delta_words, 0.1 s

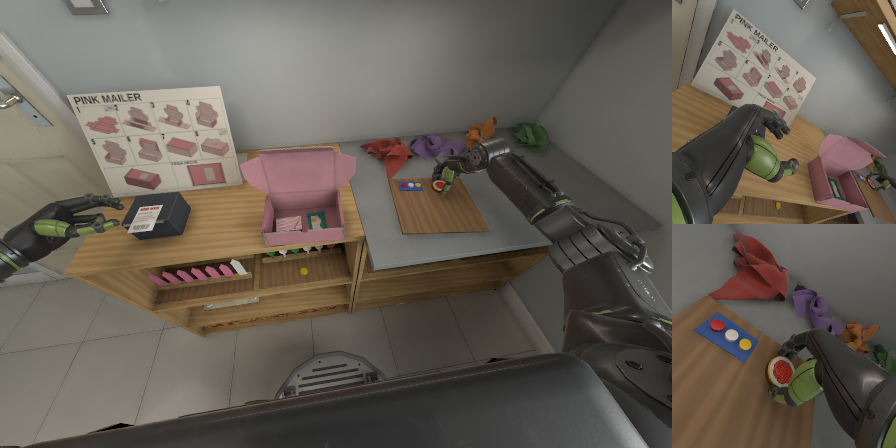R 355 519 576, 0 100 0, -2 0 100, 49, tips 15 15 124, 24 78 126, 6 81 125, -9 40 59, -21 40 54. L -463 352 303, 87 26 42, 43 0 -90, 41, tips 15 -19 124, 23 -75 125, 6 -75 125, -10 -41 66, -21 -39 60. Base. Head -8 52. Camera 541, 0 79 62, 100 0 0

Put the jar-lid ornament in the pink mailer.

R up 2 tipaway 0 close 15t500518497i499491499m500489498r500501498l500500498 L right 0t499500500i500500500m500500500r500500500l500500500 B500500500
